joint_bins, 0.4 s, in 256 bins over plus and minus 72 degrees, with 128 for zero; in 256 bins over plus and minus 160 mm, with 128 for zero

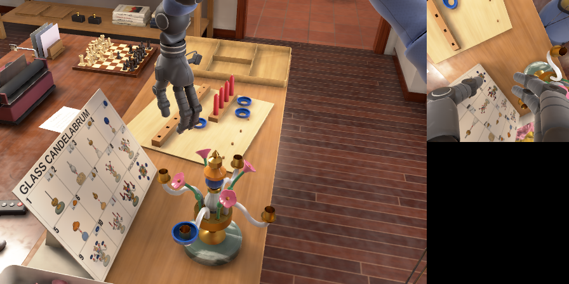R joints -13 123 5 107 -70 28 15, 602 -649 242, 0 1 -100, -22 97 1, 61, tips 0 -43 177, 15 41 178, -15 41 178. Torso joints 581. Base. Camera 961 223 861, -38 -71 -59, -89 46 3

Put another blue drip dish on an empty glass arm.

146 121 100 125 132 122 126 103 128 128 128 128 128 128 128 128 128 128 128 128 128
